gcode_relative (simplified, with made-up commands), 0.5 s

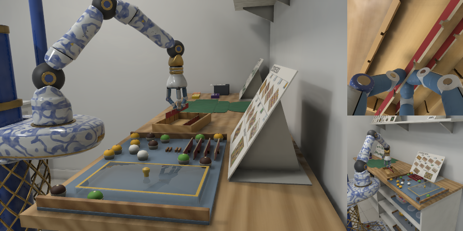R 483 276 82, 0 0 -100, 98 -20 0, 0, tips 0 -7 145, 5 6 143, -5 6 143. Base. Camera 729 -1019 307, -20 96 -19, 98 19 -4

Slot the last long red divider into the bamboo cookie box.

G91 G1 X-0.4 Y2.3 Z-10.6 A-0.1 B0.7 C0.0 S20.6
